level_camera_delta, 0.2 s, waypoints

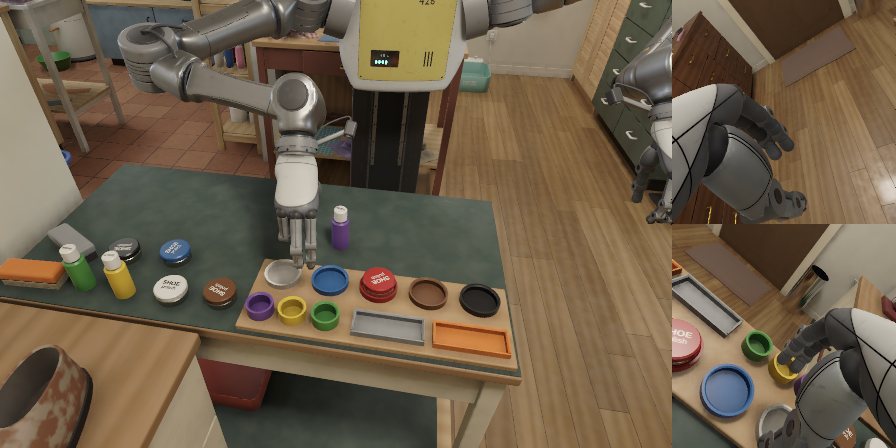R -48 483 546, 0 100 -3, -4 -3 -100, 72, tips 11 7 134, 26 95 136, 7 95 135, -11 43 71. L 554 454 615, 0 100 0, -6 0 100, 42, tips 14 -21 135, 25 -80 135, 7 -80 135, -12 -81 131. Base. Camera 1376, 0 63 78, 100 0 0

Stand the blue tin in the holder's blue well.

R455499511500505500501t500500500i500500500m500500500r500501500 L500500500500500500501t500500500i500501500m500500500r500499500 B500500500
